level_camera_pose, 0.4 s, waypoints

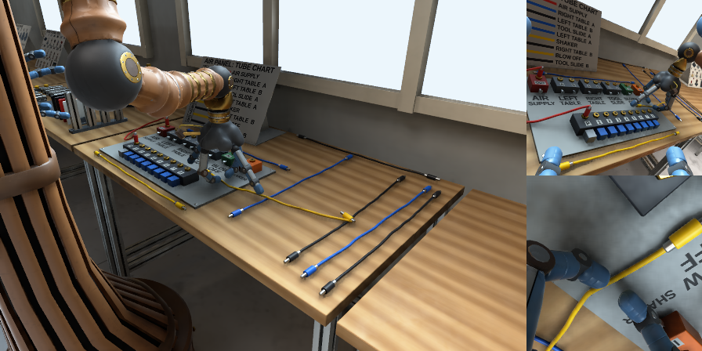R -120 486 967, 0 100 0, 67 0 74, 20, tips 0 -20 163, 146 0 157, 0 20 163, -145 0 158. L -664 261 1171, 98 -2 19, 5 -95 -32, 195, tips 0 110 179, 110 0 179, 0 -109 179, -109 0 179. Camera 505, 0 44 90, 100 0 0
R470621492500600500567500574020t500500500i500500500m500500500r500500500 L334565543598498519505405468195t500500500i500500500m500500500r500500500

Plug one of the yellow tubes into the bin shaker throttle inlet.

R471620490504600497567500574020t500499500 Lt500501500r499500500
